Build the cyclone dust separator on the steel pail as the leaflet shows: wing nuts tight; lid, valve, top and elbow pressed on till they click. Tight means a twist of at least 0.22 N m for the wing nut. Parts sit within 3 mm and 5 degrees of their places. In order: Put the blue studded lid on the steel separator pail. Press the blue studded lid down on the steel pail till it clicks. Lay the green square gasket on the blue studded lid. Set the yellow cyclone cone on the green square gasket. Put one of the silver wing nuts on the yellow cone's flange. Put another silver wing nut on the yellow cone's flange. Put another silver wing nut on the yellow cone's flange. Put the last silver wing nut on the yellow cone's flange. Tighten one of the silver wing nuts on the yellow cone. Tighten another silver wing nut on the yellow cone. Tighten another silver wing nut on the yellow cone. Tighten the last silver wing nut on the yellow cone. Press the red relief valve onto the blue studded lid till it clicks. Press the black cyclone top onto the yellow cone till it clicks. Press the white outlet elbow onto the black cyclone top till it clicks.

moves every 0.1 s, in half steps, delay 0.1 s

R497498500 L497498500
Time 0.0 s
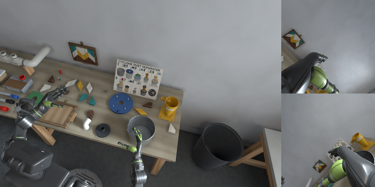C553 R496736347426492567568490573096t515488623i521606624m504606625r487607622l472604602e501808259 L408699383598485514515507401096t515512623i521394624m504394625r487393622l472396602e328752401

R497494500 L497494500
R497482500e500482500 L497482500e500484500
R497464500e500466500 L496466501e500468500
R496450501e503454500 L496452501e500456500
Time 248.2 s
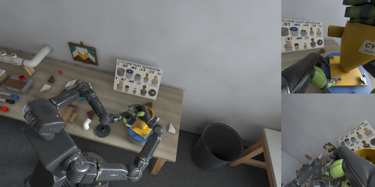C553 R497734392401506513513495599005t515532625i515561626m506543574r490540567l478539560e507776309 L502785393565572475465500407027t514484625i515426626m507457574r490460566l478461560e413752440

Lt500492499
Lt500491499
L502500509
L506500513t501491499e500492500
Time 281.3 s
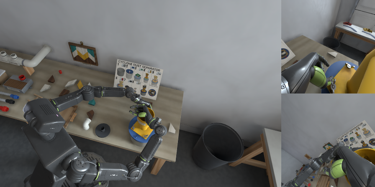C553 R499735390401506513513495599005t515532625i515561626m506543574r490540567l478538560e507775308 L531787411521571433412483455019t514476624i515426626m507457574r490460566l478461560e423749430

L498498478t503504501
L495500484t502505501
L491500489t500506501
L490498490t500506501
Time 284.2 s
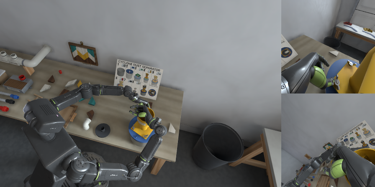C553 R499735390401506513513495599005t515532625i515561626m506543574r490540567l478538560e507776309 L527787414521571433413483455024t515480624i515426626m507457574r490460566l478461560e419749434

Rl498500502
Rl499501502
Rl498500502 L503500500
Rl498501502
Rl497500502
Rl498501502
Rl497501502
Rl498501502 L504500499
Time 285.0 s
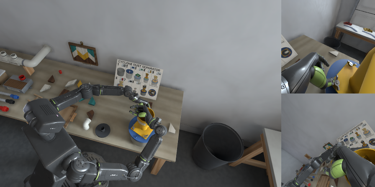C553 R499735390401506513513495599005t515532625i515561626m506543574r490540567l478538560e507776309 L528787414521571433413483455024t515480624i515426626m507457574r490460566l478461560e419749434

L512498499
L515498496
L513500494
L513500490
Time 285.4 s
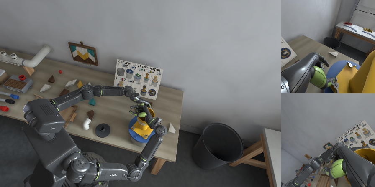C553 R499735390401506513513495599005t515532625i515561626m506543574r490540567l478539560e507775308 L530787413521571433413483455024t515480624i515426626m507457574r490460566l478461560e421749432

L509500485
L508500481
L507502477t504500501
L506504475t506500501
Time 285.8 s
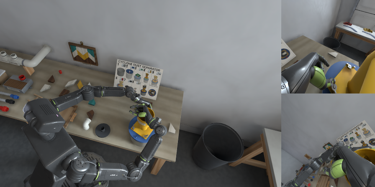C553 R499735390401506513513496599005t515532625i515561626m506543574r490540567l478539560e507775308 L531786412521571433413483454024t510480624i515426626m507457574r490460566l478461560e423749430

L506506472t508501501
L507508474t511502502
L507508474t512503502
Lt513504502
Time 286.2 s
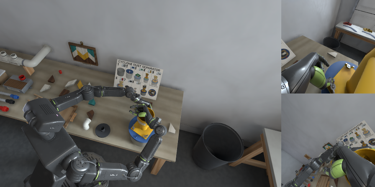C553 R499735391401506514514496599005t515532625i515561626m506543574r490540567l478538560e507776308 L531786411521571433413483455022t508478624i515426626m507457574r490460566l478461560e423749430

Lt515504501
Lt516505501
L505508481t517506501
L503506490t518506501
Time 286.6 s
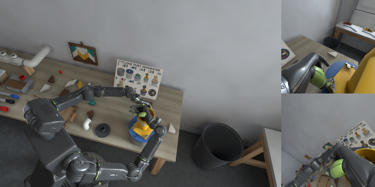C553 R499735391401506514514496599005t515532625i515561626m506543574r490540567l478538560e507776308 L531786411521571433412483455022t510478624i515426626m507457574r490460566l478461560e423749430

L500500500t517506501
L497492510
R500524503 L488478520499496498500t513506501e483484524
R500506503 L472464532499494498500
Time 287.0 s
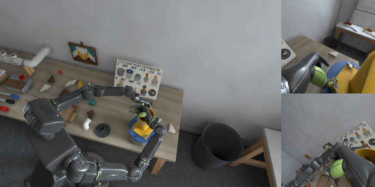C553 R499735390401506514513496599005t515532625i515561626m506543574r490540567l478539560e507776308 L530786414521571433412483455025t522481625i515426626m507457574r490460566l478461560e422749431

R501480502t500499500i500501500 L450470547500488500500t495501500
R500452497 L424492552503484500500t489497500
R505442471498506504500t500491500i500509500l499500500 L407506553503480500500t489497500
R517454431498514494500l501500499 L397510553502478499500e394480568
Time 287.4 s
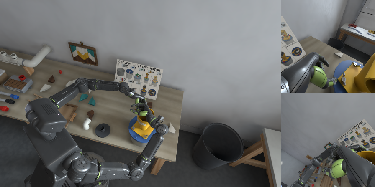C553 R501728390401502513513500599006t515531625i515562626m506543574r490540566l476539562e508773309 L519782424527572436417484446026t519483625i515426626m507457574r490460566l478461560e410745443

R526484403496522488500t500491500i499509500l502500499 L400508548502480499500
R534514394493526485500t500494500i499506500l502500499 L402510547502480499500t499500499
R537538402491528482500l502500499 L404512550502480499500
R535552412490530480500l501500499 L404516553501480502500
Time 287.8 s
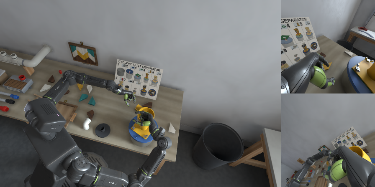C553 R508728371405512530530501595022t515521625i515573626m506543574r490540566l478539561e509771291 L498785435539572443427486433025t515481625i515426626m507457574r490460566l478461560e387741456

R531558417488530479500 L406516551501480502500i500499500e408498519
R531558417488530479500e455488388 L404516553502478499500e407498512
R530558418488528479500e449492403 L404512553502478499500
R528556419487528480500e447526440 L404512550503480500500
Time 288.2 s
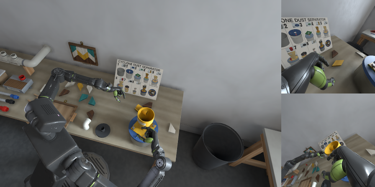C553 R516741353418529549552503585024t515520625i515574626m506543574r490540566l479539560e501770266 L478788447548573451439487422026t515482624i515425626m507457574r490460566l478461560e366741461

R528556422488528481500e449544464 L406514551503480500500
R527554428489526483500 L405516554501480502500
R521544440492520486500 L405514554500480500500
R515532458494514489500 L404514553502480499500
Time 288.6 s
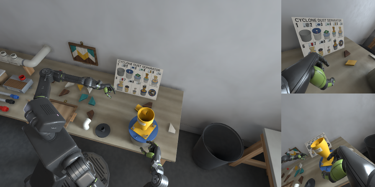C553 R523753338434543562569501573024t515520625i515574626m506543574r490540566l479539560e490776255 L459791459554574460452488413026t515482624i515425626m507457574r490460566l478461560e346742459

R509518475495508494500 L406514551503478500500
R503506490 L406512551503478500500
L406512551502478499500
R497500500 L406512551503480498500
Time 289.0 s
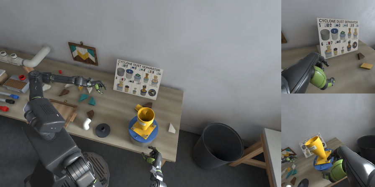C553 R525757333439547564572500569024t515520625i515574626m506543574r490540566l479539560e486780254 L439794471561574470466490406026t515482624i515425626m507457574r490460566l478461560e328744454

L406514551503480500500t500501500i500499500
L406514551503478500500
L406514551502478499500
L407512550502480499500
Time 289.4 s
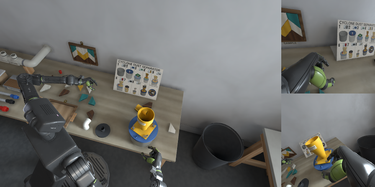C553 R525757333439547564572500569024t515520625i515574626m506543574r490540566l479539560e485780254 L419797483565574482481492402027t515482624i515424626m507457574r490460566l478461560e313743445

L408512552503478500500
L408512552503478500500e463496466
L408514552502478499500e464498464
L406514551502478499500e470500468
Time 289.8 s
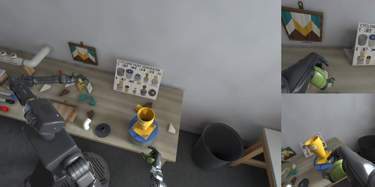C553 R525757333439547564572500569024t515520625i515574626m506543574r490540566l479539560e486780254 L399800494567574493497494400027t515482624i515424626m507457574r490460566l478461560e304741437

L409512549503480500500
L410512551503478500500
L408514552502478499500
L408512552503478498500
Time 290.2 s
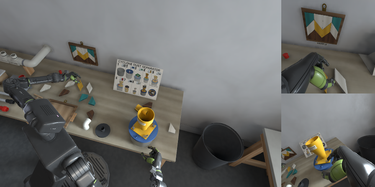C553 R524757333439547564572500569024t515520625i515574626m506543574r490540566l479539560e486781254 L380803506568573505513495401027t515482624i515424626m507457574r490460566l478461560e298740431

L408512552504478499500i500499500
L410512551503478500500
L408512552503478500500
L410512553503478500500
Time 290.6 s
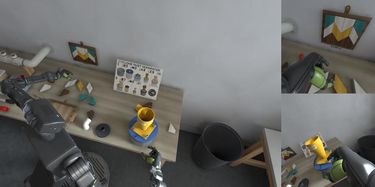C553 R524757333439547564572500569024t515520625i515574626m506543574r490540566l479539560e486781254 L360806518567572518529497404028t515483624i515423626m507457574r490460566l478461560e296740428

L411512552502478499500t500501500
L410512551502478499500
L410510551503478500500
L410510553503478500500
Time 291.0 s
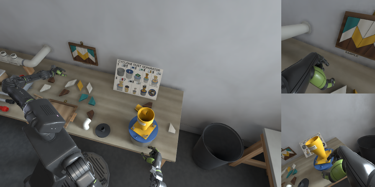C553 R524757333439547564572500569024t515520625i515574626m506543574r490540566l479539560e486781254 L340810529564571529544498410028t515483624i515423626m507457574r490460566l478461560e297739430

L422506546503482500500
L448502534503488500500e525492526
L466500524501490502500e523492523
L469500522501492502500e520498520
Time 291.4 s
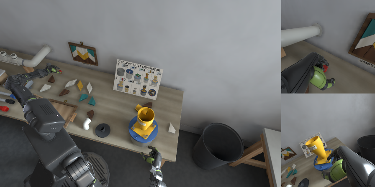C553 R524756333439547564572500569024t515520625i515574626m506543574r490540566l479539560e486780254 L326812538560571537554499416028t515483624i515423626m507457574r490460566l478461560e302738435

Re500500500 L470502521502492499500e516504518
L474500518502492499500e516506513
L480502513500494500500
L486498508
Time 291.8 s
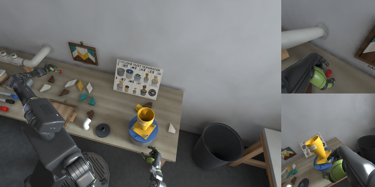C553 R524757333439547564572500569024t515520625i515574626m506543574r490540566l479539560e485780254 L319813542558570541558500419028t515483624i515423626m507457574r490460566l478461560e305738439

L494498505
hold
hold
hold
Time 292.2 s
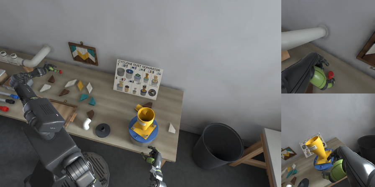C553 R524757333439547564572500569024t515520625i515574626m506543574r490540566l479539560e485780254 L318813543557571542559500419028t515483624i515423626m507457574r490460566l478461560e306739439

hold
hold
R506500498 L500496497
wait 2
L502496499
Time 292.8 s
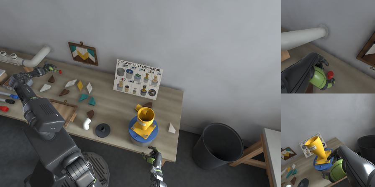C553 R525757333439547564572500569024t515520625i515574626m506543574r490540566l479539560e486780254 L318813543557571542559499419028t515483624i515423626m507457574r490460566l478461560e306739439

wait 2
L507506502
L515518506
L516532513
L512542521
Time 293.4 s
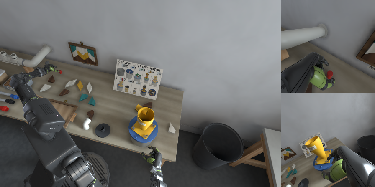C553 R525757333439547564572500569024t515520625i515574626m506543574r490540566l479539560e486780254 L319815544557571541559499419028t515483624i515423626m507457574r490460566l478461560e307740440

L506542521
L506536513
L503526508
L502520503
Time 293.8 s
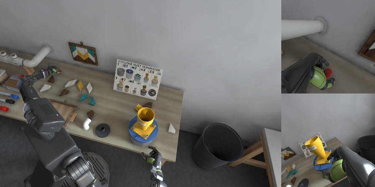C553 R525757333439547564572500569024t515520625i515574626m506543574r490540566l479539560e486780254 L321823547558571541559499419028t515483624i515423626m507457574r490460566l478461560e312750443

L503510500
hold
hold
Lt500497500i500504500
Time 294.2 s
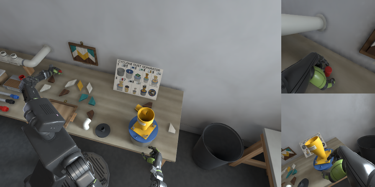C553 R525757333439547564572500569024t515520625i515574626m506543574r490540566l479539560e486780254 L322827548557571541559499419028t515483624i515423626m507457574r490460566l478461560e313753444

Lt500495500i500505500
Li500506500
Lt500496500i500506500
Lt500497500i500506500
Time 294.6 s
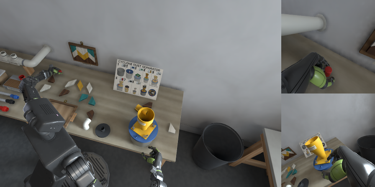C553 R525757333439547564572500569024t515520625i515574626m506543574r490540566l479539560e486780254 L322826548557571541559499419021t515479624i515429626m507457574r490460566l478461560e313753444

Lt500497500i500506500
Lt500496500i500506500
Li500506500
Lt500496500i501506500
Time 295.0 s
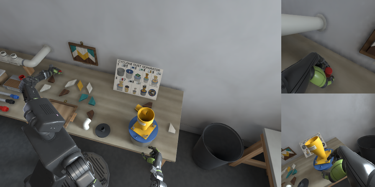C553 R525757333439547564572500569024t515520625i515574626m506543574r490540566l479539560e486780254 L322826548557571541559499419013t515475624i515436626m507457574r490460566l478461560e313753444

Lt500496500i501506500
Lt500497499i501505498
Lt501483495i503518493m500500498r500500498l501499498
Lt503470489i505529486m500500497r500500497
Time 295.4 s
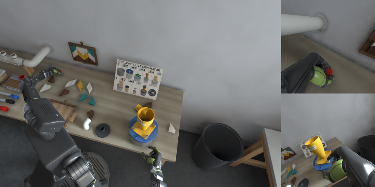C553 R525757333439547564572500569024t515520625i515574626m506543574r490540566l479539560e486780254 L322826548557571541559499419010t515474624i516440626m507457574r490460566l478461560e313753444

Lt504465485i506532482m500500497r500500497l501500497
Lt504468487i505530484m500500497r500500497l501500497
Lt503476492i504523490m500500497r500500497
Lt502484495i502512495m500500497r500500497l500500498
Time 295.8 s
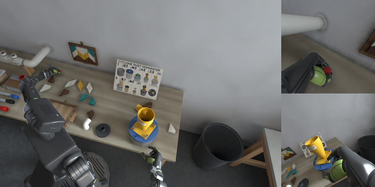C553 R525757333439547564572500569024t515520625i515574626m506543574r490540566l479539560e486780254 L322826548557571541559499419000t516465622i517449622m507456569r490460562l479460556e313753444

Lt502481493i502514494r500500497l500500498
Lt502479492i503517492m500500497l500500498
Lt503480492i500519491m500500497r500499497l500499498
Lt504481493i497517492m500499497l500499498
